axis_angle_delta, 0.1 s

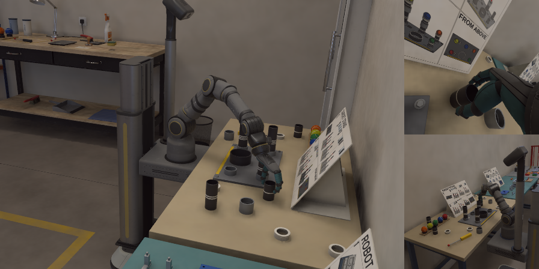R 507 -345 50, 0 0 -100, 77 -64 0, 56, tips 13 5 105, 18 73 105, 3 73 106. Base. Camera 594 -1607 701, -25 90 -36, 96 28 5

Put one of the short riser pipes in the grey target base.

position: 0.0 -0.1 -0.1; gripper: 4.9; thumb: 0.0 0.6 0.0; index: 0.0 -0.6 0.0; middle: 0.0 -0.6 0.0
